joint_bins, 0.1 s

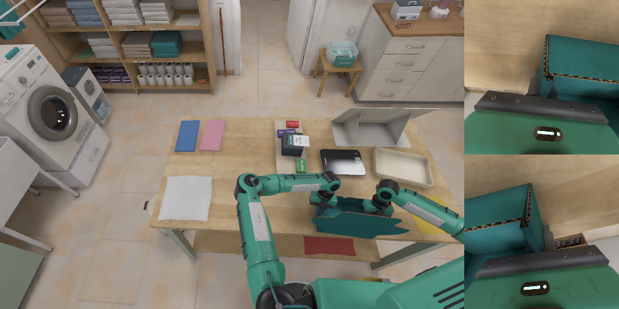R joints 54 48 -68 108 82 -100 65, 463 -231 902, -32 4 -95, -13 -99 1, 11. L joints 81 14 -102 89 99 -83 65, 492 -2 901, -33 5 -94, -14 -99 0, 10. Torso joints 702. Base. Camera 52 326 1988, 58 8 -81, 7 -100 -5

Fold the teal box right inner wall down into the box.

128 128 128 128 128 128 128 72 128 129 128 130 127 129 129 5 128 128 128 128
